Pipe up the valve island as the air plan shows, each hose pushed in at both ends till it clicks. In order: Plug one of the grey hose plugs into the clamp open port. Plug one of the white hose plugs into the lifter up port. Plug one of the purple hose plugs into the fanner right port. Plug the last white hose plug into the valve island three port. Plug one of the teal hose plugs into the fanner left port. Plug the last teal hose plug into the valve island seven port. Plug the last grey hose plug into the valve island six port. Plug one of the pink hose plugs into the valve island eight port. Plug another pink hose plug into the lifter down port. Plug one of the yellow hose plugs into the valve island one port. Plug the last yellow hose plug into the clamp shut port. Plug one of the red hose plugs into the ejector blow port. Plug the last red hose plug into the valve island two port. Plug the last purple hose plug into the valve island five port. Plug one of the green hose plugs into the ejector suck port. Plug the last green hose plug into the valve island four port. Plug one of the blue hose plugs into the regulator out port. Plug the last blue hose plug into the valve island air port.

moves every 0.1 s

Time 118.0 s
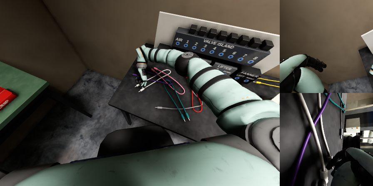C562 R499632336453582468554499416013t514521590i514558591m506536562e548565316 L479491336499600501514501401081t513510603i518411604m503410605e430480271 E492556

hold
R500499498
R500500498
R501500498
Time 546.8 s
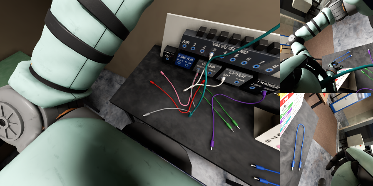C561 R616568257472594482551498414012t515522590i514557592m505537562e615499217 L577497296531591527469483594002t515473590i516453591m506462553e505498299 E530556

hold
hold
hold
hold
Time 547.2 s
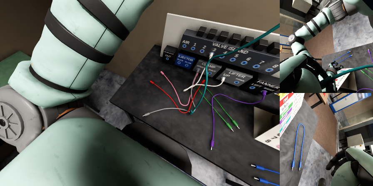C561 R616568257472594482551498414012t515522590i514557592m505537562e615499217 L577497296531591527469483594002t515473590i516453591m506462553e505498299 E530556

B500497500
B500490500
B500483500
B499476500
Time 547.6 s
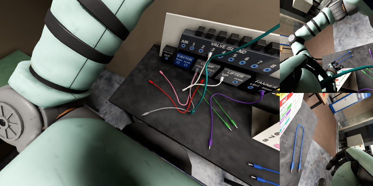C561 R617568257472594481551498414012t515522590i514557592m505537562e617499216 L577496296532591526469484594002t515473590i516453591m506462553e506498298 E530556

B499469500
B499463500
R501499498 B499457500
B499451500
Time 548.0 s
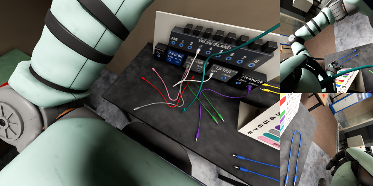C561 R616568257472594481551498414012t515522590i514557592m505537562e616499217 L577497296532591527469483594002t515473590i516453591m506462553e505498299 E530556

B499447499
B499443499
B499439500
B499435500
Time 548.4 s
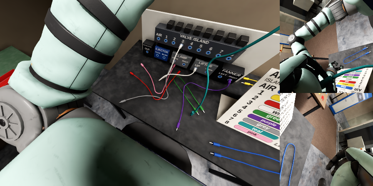C561 R616568257472594481551498414012t515522590i514557592m505537562e616499217 L577497296532591526469483594002t515473590i516453591m506462553e505498299 E530556

B499433500
B498433500
B498432499
B499432499
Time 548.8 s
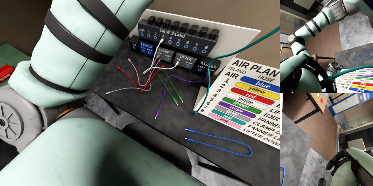C561 R616568257472594482551498414012t515522590i514557592m505537562e615499217 L577497296531591527469483594002t515473590i516453591m506462553e505498299 E530556

B499433500
B498435500
B498438500
B499442500
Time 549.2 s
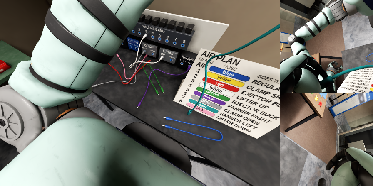C561 R616569257472594482551498414012t515522590i514557592m505537562e615499217 L577497296531591527469483594002t515473590i516453591m506462553e504498299 E530556

B499446499
B499450499
B499455500
B499461500
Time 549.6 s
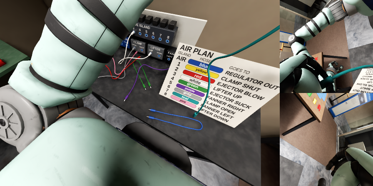C561 R616568258472594482551498414012t515522590i514557592m505537562e615499218 L577497296531591527469483594002t515473590i516453591m506462553e504498300 E530556

B500468500
B500474500
B499481500
B500489500
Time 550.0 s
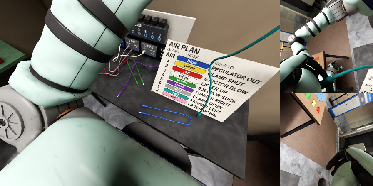C561 R616569258472594482551498414012t515522590i514557592m505537562e615499217 L576497296531591527469483594002t515473590i516453591m506462553e504498300 E530556

hold
hold
hold
hold
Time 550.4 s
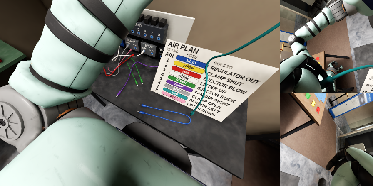C561 R616568257472594481551498414012t515522590i514557592m505537562e616499217 L577496296532591526469483594002t515473590i516453591m506462553e505498299 E530556

hold
hold
hold
hold
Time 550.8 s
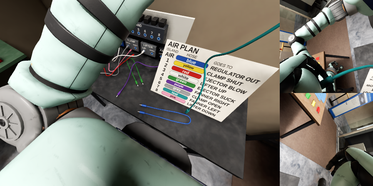C561 R616568257472594482551498414012t515522590i514557592m505537562e615499217 L577497296531591527469483594002t515473590i516453591m506462553e504498299 E530556

hold
hold
hold
hold
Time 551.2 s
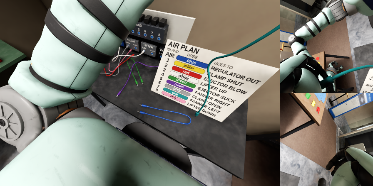C561 R616568257472594481551498414012t515522590i514557592m505537562e616499217 L577497296531591527469483594002t515473590i516453591m506462553e505498299 E530556

hold
hold
hold
hold
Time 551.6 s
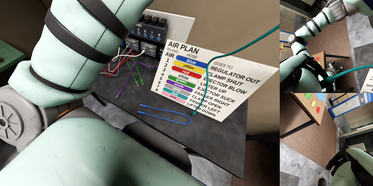C561 R616568257472594482551498414012t515522590i514557592m505537562e615499217 L577497296531591527469483594002t515473590i516453591m506462553e505498299 E530556

hold
hold
hold
hold
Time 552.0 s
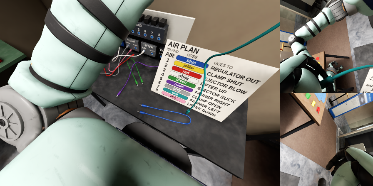C561 R616568257472594482551498414012t515522590i514557592m505537562e615499217 L577497296531591527469483594002t515473590i516453591m506462553e505498299 E530556

hold
Lt500484491i503514491
hold
hold
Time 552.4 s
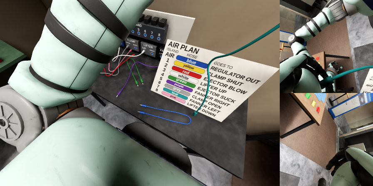C561 R616568257472594482551498414012t515522590i514557592m505537562e615499217 L577497296531591527469483594002t514472590i516453591m506462553e505498299 E530556

hold
hold
hold
hold
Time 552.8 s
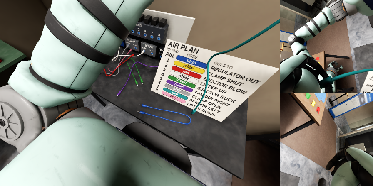C561 R616568257472594482551498414012t515522590i514557592m505537562e615499217 L577497296531591527469483594002t513472590i516453591m506462553e505498299 E530556

hold
hold
hold
hold
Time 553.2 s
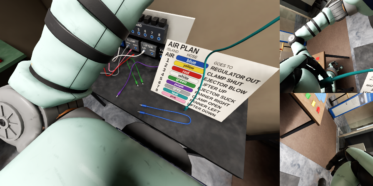C561 R616568257472594482551498414012t515522590i514557592m505537562e615499217 L577497296531591527469483594002t512472590i516453591m506462553e505498299 E530556

hold
hold
hold
Lt504484491
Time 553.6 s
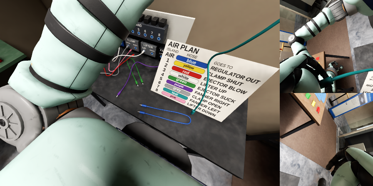C561 R616568257472594482551498414012t515522590i514557592m505537562e615499217 L577497296531591527469483594002t512472590i516453591m506462553e505498299 E530556

hold
hold
hold
hold
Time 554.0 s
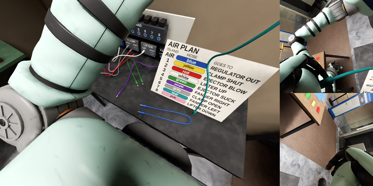C561 R616568257472594482551498414012t515522590i514557592m505537562e615499217 L577497296531591527469483594002t513472590i516453591m506462553e505498299 E530556

hold
hold
hold
hold
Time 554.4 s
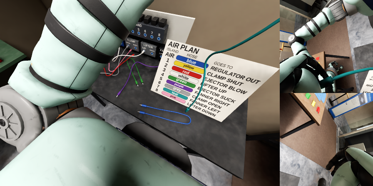C561 R616568257472594482551498414012t515522590i514557592m505537562e615499217 L577497296531591527469483594002t513472590i516453591m506462553e505498299 E530556

hold
hold
hold
hold
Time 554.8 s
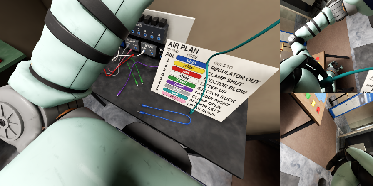C561 R616568257472594482551498414012t515522590i514557592m505537562e615499217 L577497296531591527469483594002t513472590i516453591m506462553e505498299 E530556

hold
hold
hold
hold
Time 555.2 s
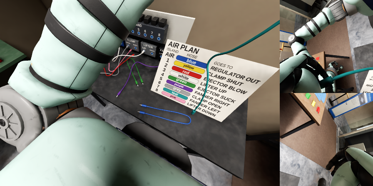C561 R616568257472594482551498414012t515522590i514557592m505537562e615499217 L577497296531591527469483594002t513472590i516453591m506462553e505498299 E530556

hold
hold
hold
Lt504484490i502513492
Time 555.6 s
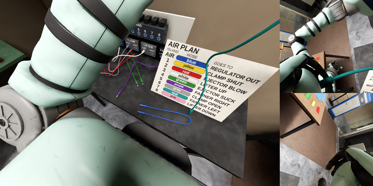C561 R616568257472594482551498414012t515522590i514557592m505537562e615499217 L577497296531591527469483594002t513472590i516453591m506462553e505498299 E530556

hold
hold
hold
hold
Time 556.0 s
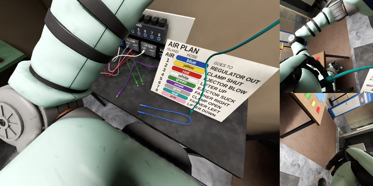C561 R616568257472594482551498414012t515522590i514557592m505537562e615499217 L577497296531591527469483594002t515472590i517452591m506462553e505498299 E530556

Lt503484491i502514491
hold
hold
hold
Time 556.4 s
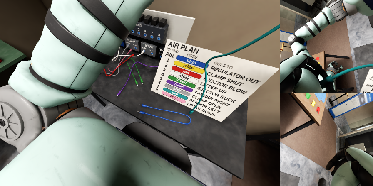C561 R616568257472594482551498414012t515522590i514557592m505537562e615499217 L577497296531591527469483594002t516472590i515452591m506462553e505498299 E530556

hold
hold
hold
hold
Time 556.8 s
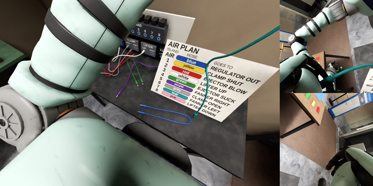C561 R616568257472594482551498414012t515522590i514557592m505537562e615499217 L577497296531591527469483594002t516472590i515452591m506462553e505498299 E530556

hold
hold
hold
hold
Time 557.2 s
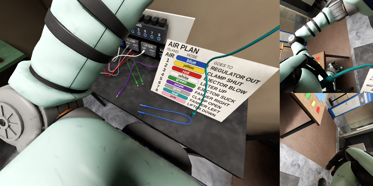C561 R616568257472594482551498414012t515522590i514557592m505537562e615499217 L577497296531591527469483594002t516472590i515452591m506462553e505498299 E530556

hold
hold
hold
hold
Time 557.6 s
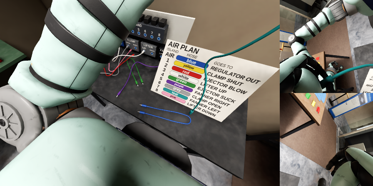C561 R616568257472594482551498414012t515522590i514557592m505537562e615499217 L577497296531591527469483594002t516472590i515452591m506462553e505498299 E530556

hold
hold
hold
hold
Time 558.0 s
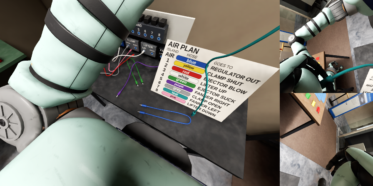C561 R616568257472594482551498414012t515522590i514557592m505537562e615499217 L577497296531591527469483594002t516472590i515452591m506462553e505498299 E530556

hold
hold
Lt501485491
hold
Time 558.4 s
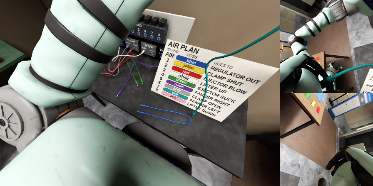C561 R616568257472594482551498414012t515522590i514557592m505537562e615499217 L577497296531591527469483594002t516472590i515452591m506462553e505498299 E530556

hold
hold
hold
hold
L499507502500501500500
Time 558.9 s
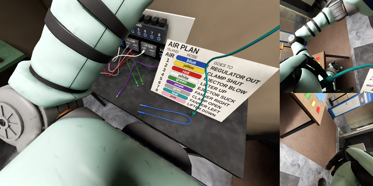C561 R616568257472594482551498414012t515522590i514557592m505537562e615499217 L577497296532591527470483594002t516472590i515452591m506462553e505498299 E530556

L500516505
L501524508500502500500
L499530509499503500500
L493531510499503500500
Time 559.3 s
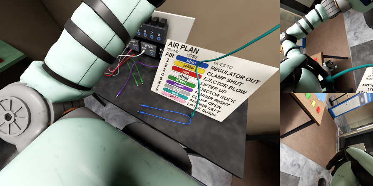C561 R616568257472594482551498414012t515522590i514557592m505537562e615499217 L578509300532591525473484595002t516472590i515452591m506462553e504507308 E530556

L486529511498503499500
L481526512498503499500
L478524513498503500500
L478524513498503501500
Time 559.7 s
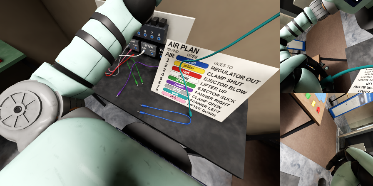C561 R616568257472594482551498414012t515522590i514557592m505537562e616499217 L570522305535591522477486596002t516472590i515452591m506462553e497520322 E530556

L478524513498503501500
L478524513
L477523513499501500500
L476522513498501500500
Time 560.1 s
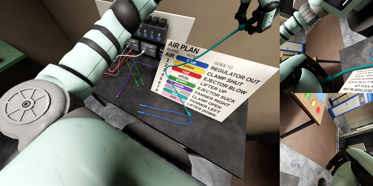C561 R616568257472594482551498414012t515522590i514557592m505537562e615499217 L562532310536591520479487597002t516472590i515452591m506462553e488532331 E530556

L476522514498502501500
L476521514t500485492
L476521514499501500500
L475520514
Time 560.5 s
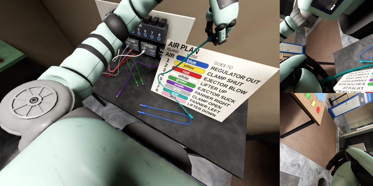C561 R616568257472594482551498414012t515522590i514557592m505537562e616499217 L550543317536592517481489598002t515472590i515452591m506462553e478542336 E530556

L475520514499499501500
L476520515498498501500
L476520516498496500500
L476519516499495500500e475522502
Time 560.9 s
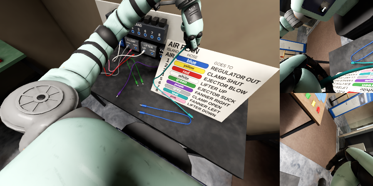C561 R616568257472594482551498414012t515522590i514557592m505537562e616499217 L540553324536592517476492597002t515472590i515452591m506462553e466551339 E530556

L476519516499495500500
L476519517499495501500
L477518518499495501500
L479515517500496500500
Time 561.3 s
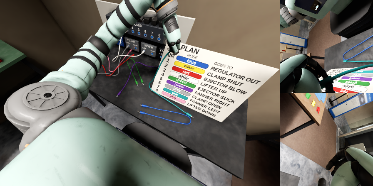C561 R616569257472594482551498414012t515522590i514557592m505537562e616499217 L531561332535592518469493595002t515472590i515452591m506462553e454560339 E530556

L482513514500497500500
L486510511499497500500
L490506508
L495502503500499501500i503515490
